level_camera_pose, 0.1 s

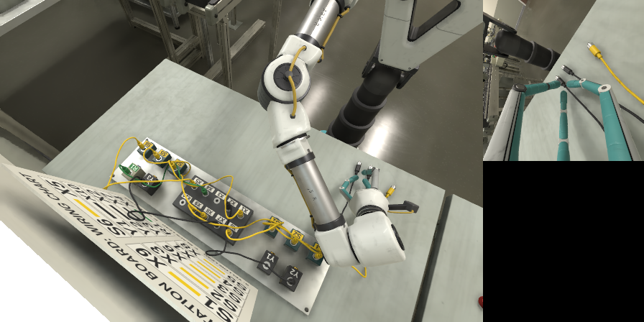R 344 647 273, 33 62 71, -26 79 -56, 15, tips 0 -14 200, 12 7 200, -12 7 200. Base. Camera 688, -2 89 46, 100 2 0
R586662318533562571474579444015t500500500i500500500m500500500 B500500500

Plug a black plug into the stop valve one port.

R586663319533562571474579444015
